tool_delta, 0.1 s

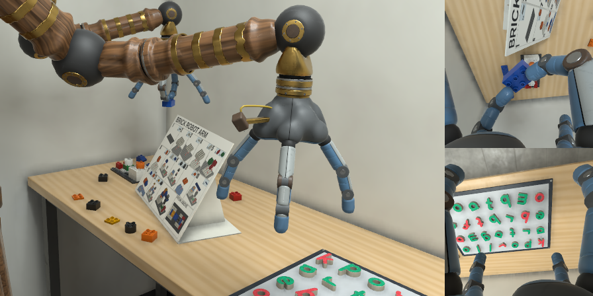R 123 271 727, 0 100 0, 17 0 98, 195, tips 0 -110 179, 109 0 179, 0 109 179, -109 0 179. L -173 227 1501, 1 100 0, -18 0 -98, 34, tips 0 27 163, 133 0 167, 0 -26 163, -134 0 168. Base. Camera 540, 1 25 97, 100 -5 0

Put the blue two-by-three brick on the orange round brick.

R500500500t500500500m500500500 L447481505500499477485t500499500i500500500m500503498r500500500 B500500500
